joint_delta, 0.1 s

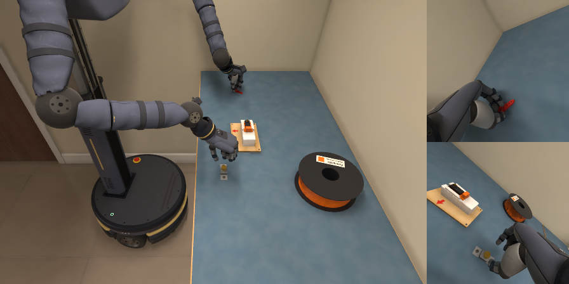R joints 13 42 -43 90 20 -40 34, 495 -258 75, 0 0 -100, 98 17 0, 21, tips 15 22 124, 15 72 126, 6 44 74, -10 40 66, -21 39 60. L joints 51 27 -107 70 28 -71 136, 500 259 17, 0 0 -100, -52 -86 0, 7, tips 15 -34 125, 24 -57 125, 6 -56 126, -10 -41 56, -22 -42 51. Torso joints 900. Base. Camera 533 -863 729, -9 72 -69, 99 13 1

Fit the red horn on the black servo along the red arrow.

R500500500500500500500499t500500500i500500500m500500500r500500500l500499499 L506505503517501487499493t501484494i499507498m500508496r500498499l501501501 B500500500
